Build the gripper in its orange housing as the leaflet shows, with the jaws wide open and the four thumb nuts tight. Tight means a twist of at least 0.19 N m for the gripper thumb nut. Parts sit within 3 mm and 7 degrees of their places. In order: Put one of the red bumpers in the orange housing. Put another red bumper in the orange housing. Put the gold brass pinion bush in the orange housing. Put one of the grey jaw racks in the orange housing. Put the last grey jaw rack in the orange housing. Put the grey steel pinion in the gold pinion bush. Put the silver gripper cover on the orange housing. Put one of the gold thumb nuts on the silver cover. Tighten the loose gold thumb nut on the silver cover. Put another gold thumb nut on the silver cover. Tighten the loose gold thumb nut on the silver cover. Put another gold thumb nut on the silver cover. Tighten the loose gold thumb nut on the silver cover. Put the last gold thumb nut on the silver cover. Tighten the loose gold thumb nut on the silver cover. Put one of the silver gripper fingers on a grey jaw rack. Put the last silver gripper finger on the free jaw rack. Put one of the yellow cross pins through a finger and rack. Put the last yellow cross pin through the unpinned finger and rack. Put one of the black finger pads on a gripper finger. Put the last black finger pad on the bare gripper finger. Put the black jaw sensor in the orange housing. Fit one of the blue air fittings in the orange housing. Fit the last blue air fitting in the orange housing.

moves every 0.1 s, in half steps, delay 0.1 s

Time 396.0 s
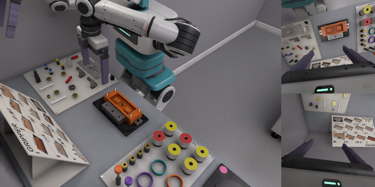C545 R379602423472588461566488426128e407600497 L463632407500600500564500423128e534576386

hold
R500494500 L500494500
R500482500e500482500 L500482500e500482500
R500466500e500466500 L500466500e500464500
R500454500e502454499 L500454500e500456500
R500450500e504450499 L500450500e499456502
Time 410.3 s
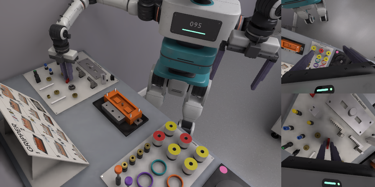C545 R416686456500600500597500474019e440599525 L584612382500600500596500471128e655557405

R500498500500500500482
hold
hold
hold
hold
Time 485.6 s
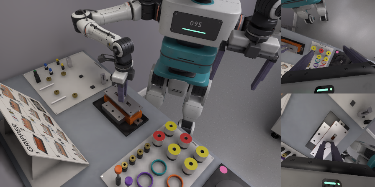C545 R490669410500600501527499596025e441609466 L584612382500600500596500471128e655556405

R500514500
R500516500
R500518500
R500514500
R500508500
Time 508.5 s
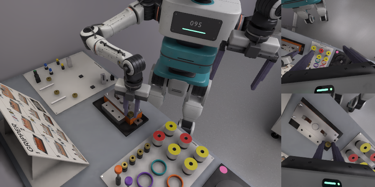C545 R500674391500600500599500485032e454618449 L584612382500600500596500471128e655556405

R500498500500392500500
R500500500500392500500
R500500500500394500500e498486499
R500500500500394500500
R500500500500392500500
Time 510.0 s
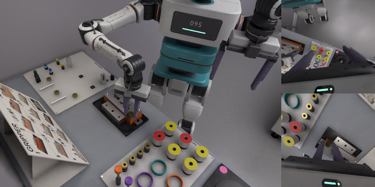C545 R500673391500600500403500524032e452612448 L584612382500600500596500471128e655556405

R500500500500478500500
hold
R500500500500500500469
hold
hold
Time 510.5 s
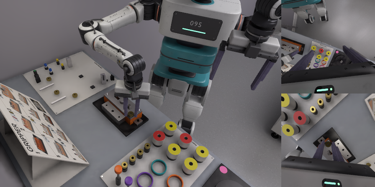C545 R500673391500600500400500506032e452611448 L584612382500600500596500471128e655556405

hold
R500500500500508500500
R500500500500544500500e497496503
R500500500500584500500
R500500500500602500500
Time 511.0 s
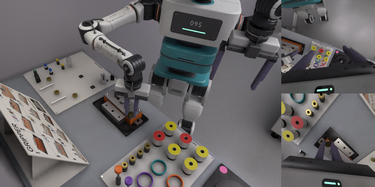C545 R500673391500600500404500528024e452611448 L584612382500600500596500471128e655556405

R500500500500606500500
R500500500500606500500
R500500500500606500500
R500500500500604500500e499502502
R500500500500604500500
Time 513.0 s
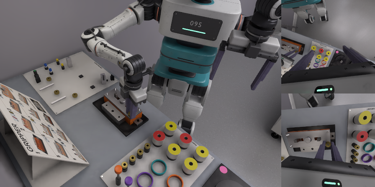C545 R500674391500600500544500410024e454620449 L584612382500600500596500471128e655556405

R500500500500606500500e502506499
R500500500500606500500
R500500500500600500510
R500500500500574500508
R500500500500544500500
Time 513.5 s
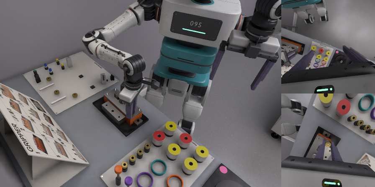C545 R500674391500600500452500412026e456623449 L584612382500600500596500471128e655556405

R500500500500520500500
R500500500500506500500
hold
hold
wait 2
R500500500500454500500
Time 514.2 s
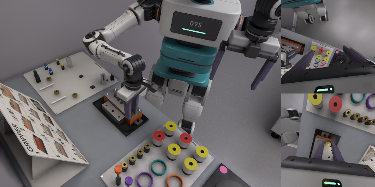C545 R500674391500600500440500420032e456624449 L584612382500600500596500471128e655556405

R500500500500410500500
R500500500500394500500e494482500
R500500500500392500500
R500500500500392500500
R500500500500392500500
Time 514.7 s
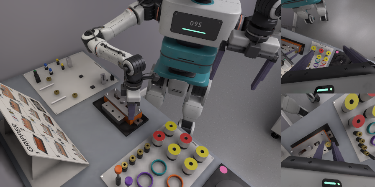C545 R500674391500600500520500402032e455621449 L584612382500600500596500471128e655556405

R500500500500392500500
R500500500500392500500
R500500500500392500500e496484499
R500498500500392500500
R500500500500394500500
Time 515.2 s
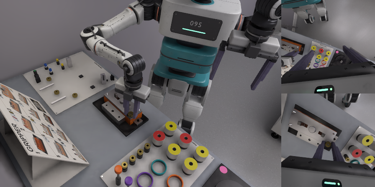C545 R500674391500600499594500466032e454618449 L584612382500600500596500471128e655556405

R502500499500394500500
R500500500501392502500
R500500500501392502500
R500500500500392500500e496488501
R500500500500392500500
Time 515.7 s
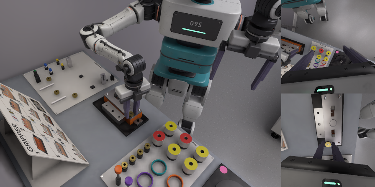C545 R500674391500600500579500562032e453616449 L584612382500600500596500471128e655556405

R500500500500392500500
R500500500500392500500
R500500500500392500500
R500500500500392500500e496488501
R500500500500392500500
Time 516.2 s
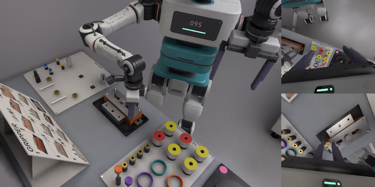C545 R500674391500600500489500599032e453614449 L584612382500600500596500471128e655556405

R498498501500394500500
R500500500500392500500
R500500500500392500500
R500500500500392500500e498490501
R500500500500400500500
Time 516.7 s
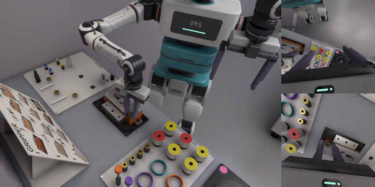C545 R500674391500600500410500543032e452612448 L584612382500600500596500471128e655556405

R500500500500438500500
R500500500499478498500
hold
R500500500500500500469
hold
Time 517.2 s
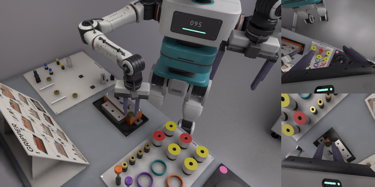C545 R500674391500600500400500506032e452611449 L584612382500600500596500471128e655556405

hold
hold
hold
hold
R500500500500508500500
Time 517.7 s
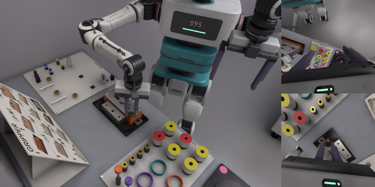C545 R500674391500600500400500506024e452611448 L584612382500600500596500471128e655556405

R500500500500544500500
R500500500500584500500
R500500500500602500500
R500500500500604500500e500502500
R500500500500606500500
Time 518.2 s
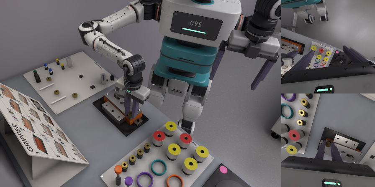C545 R500674391500600500422500563024e452612449 L584612382500600500596500471128e655556405

R500500500500606500500
R500500500500606500500
R500500500500606500500
R500500500500604500500e500502500
R500500500500604500500
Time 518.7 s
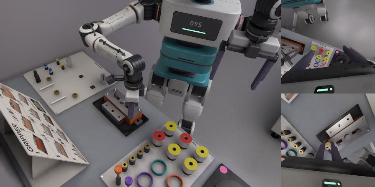C545 R500674391500600500511500599024e453614449 L584612382500600500596500471128e655556405

R500500500500606500500
R500500500500606500500
R500500500500606500500
R500500500500606500500e502504499
R500500500500604500500
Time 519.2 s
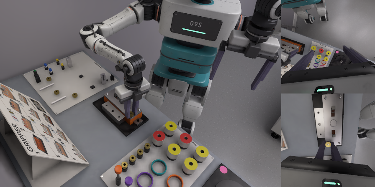C545 R500674391500600500589500545024e453616449 L584612382500600500596500471128e655556405

R500500500500604500500
R500500500500606500500
R500500500500606500500
R500500500500606500500e502506499
R500500500500606500500
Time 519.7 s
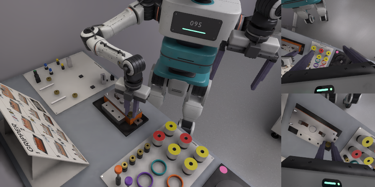C545 R500674391500600500587500450024e454619449 L584612382500600500596500471128e655556405

R500500500500606500500
R500500500500604500500
R500500500500604500500
R500500500500606500500e502508501
R500500500500606500500
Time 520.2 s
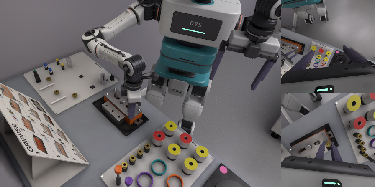C545 R500674391500600500506500400024e455622449 L584612382500600500596500471128e655556405

R500500500500600500510
R500500500500574500508
R500500500500546500500
R500500500500522500500
hold
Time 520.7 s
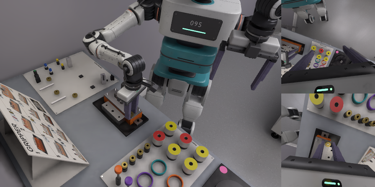C545 R500674391500600500441500419034e456624449 L584612382500600500596500471128e655556405

hold
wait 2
R500500500500454500500
R500500500500408500500e494484500
R500500500500394500500
R500500500500394500500
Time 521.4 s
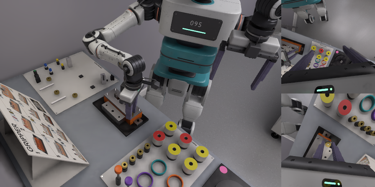C545 R500674391500600500470500405032e455623449 L584612382500600500596500471128e655556405

R500500500500392500500
R499500498500392500500
R499500498500392500500e496486499
R500500500500392500500
R501498502500392500500
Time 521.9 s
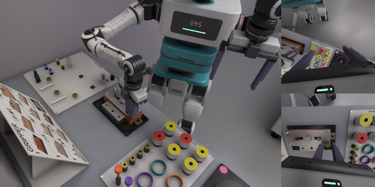C545 R500674390500600500565500424032e454620449 L584612382500600500596500471128e655556405

R500498500500392500500
R500500500500392500500e498488499
R500502500500392500500
R500500500500392500500
R500500500500392500500
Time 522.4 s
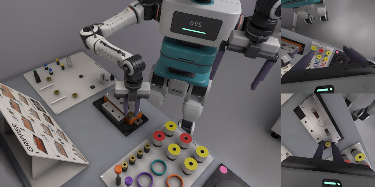C545 R500674390500600500599500516032e453617449 L584612382500600500596500471128e655556405

R500500500500394500500e498486499
R500500500500394500500
R500498500500392500500
R500500500500392500500
R500500500498392501500
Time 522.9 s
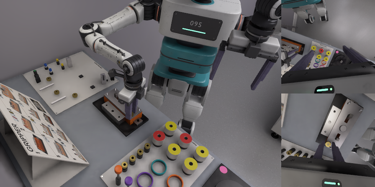C545 R500674391500600500539500592032e453614449 L584612382500600500596500471128e655556405

R500500500498392501500
R498500501500392500500e499490498
R500500500500392500500
R500500500500392500500
R500500500500392500500
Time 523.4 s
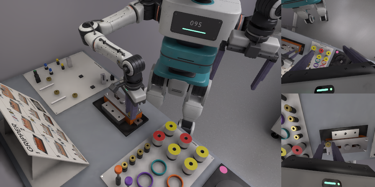C545 R500674391500600500442500581032e452613449 L584612382500600500596500471128e655556405

R500500500500392500500e499488498
R500500500500400500500
R500500500500438500500
R500500500500478500500
R500500500
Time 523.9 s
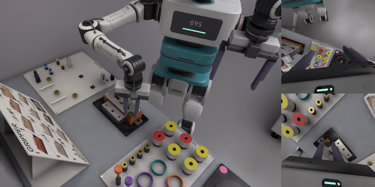C545 R500674391500600500400500507032e452611448 L584612382500600500596500471128e655556405

R500500500500500500492
hold
R500500500500502500492
R500500500500502500492
hold
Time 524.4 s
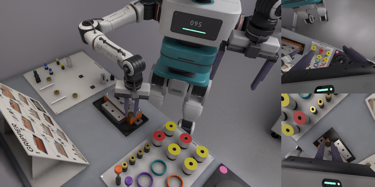C545 R500674391500600500400500506024e452611448 L584612382500600500596500471128e655556405

R500500500500500500492
R500500500500506500500
R500500500500544500500
R500500500500586500500
R500500500500606500500
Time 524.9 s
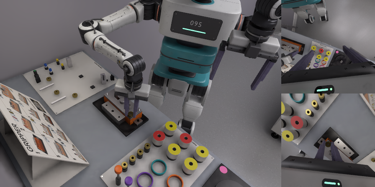C545 R500674391500600500404500529024e452611448 L584612382500600500596500471128e655556405

R500500500500608500500e499504502
R500500500500608500500
R500500500500608500500
R500500500500608500500
R500500500500608500500e499504502
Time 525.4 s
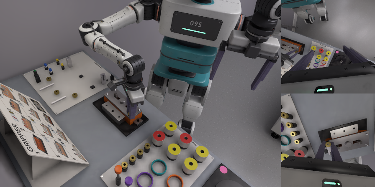C545 R500674391500600500474500597024e453613449 L584612382500600500596500471128e655556405

R500500500500608500500
R500500500500610500500
R500500500500610500500
R500500500500608500500
R500500500500608500500e502504499
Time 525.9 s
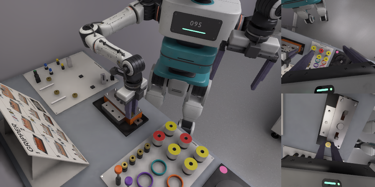C545 R500674391500600500569500572024e453615449 L584612382500600500596500471128e655556405

R500500500500608500500
R500500500500608500500
R500500500500608500500
R500500500500608500500
R500500500500610500500e503504497
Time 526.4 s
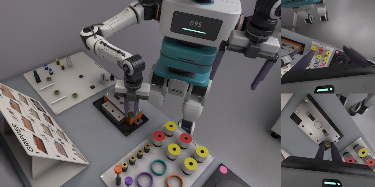C545 R500674391500600500598500479024e453618449 L584612382500600500596500471128e655556405

R500500500500610500500
R500500500500608500500
R500500500500608500500
R500498500500608500500
R500498500500610500500e504508499
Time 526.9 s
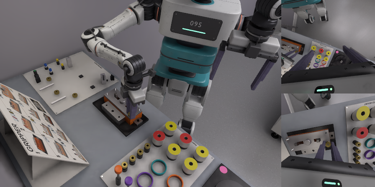C545 R500674391500600500534500406024e454620449 L584612382500600500596500471128e655556405

R500500500500606500500
R500500500500574500500
R498500501500540500500
R500500500500522500500
R500500500500514500500
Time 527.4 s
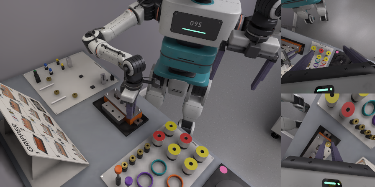C545 R500674391500600500468500405024e455623449 L584612382500600500596500471128e655556405

hold
hold
R500500500500502500510
R500500500500502500508
hold
hold
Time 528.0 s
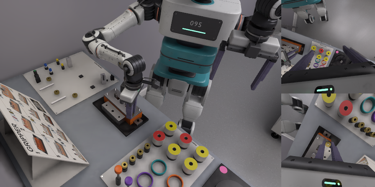C545 R500674391500600500464500407026e456623449 L584612382500600500596500471128e655556405

hold
hold
hold
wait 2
R500478500
R494456502500496500500e491466496
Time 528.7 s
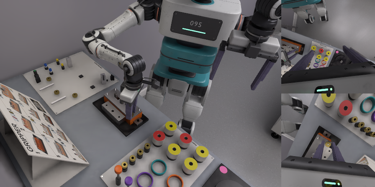C545 R500673391500600500463500407032e456623449 L584612382500600500596500471128e655556405

R472458513500480500500e469448516
R445476529500462500500e453454543
R424496541499448498500
R413508545500440500500
R409514546502438499500
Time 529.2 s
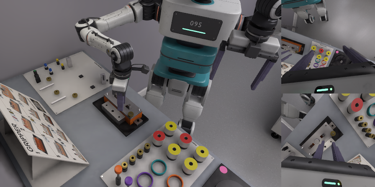C545 R487667397500600499494499400032e447614457 L584612382500600500596500471128e655556405

R409516546502438499500
R409516546500436500500
R409516546500436500500
R409514548501436502500
R409514546501436502500
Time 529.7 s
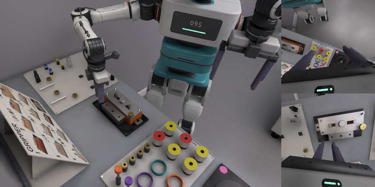C545 R462671410500600499551499414032e437612479 L584612382500600500596500471128e655556405

R409516546501438502500
R407516547502438499500
R409516546500436500500
R417518544501438502500
R442526532501458502500
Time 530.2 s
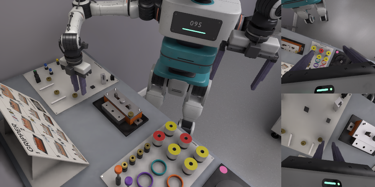C545 R437675423501600500590499457032e435608497 L584612382500600500596500471128e655556405

R469532516501478502500
R485526506501490502500
R492516502
R496508501500498500500
hold
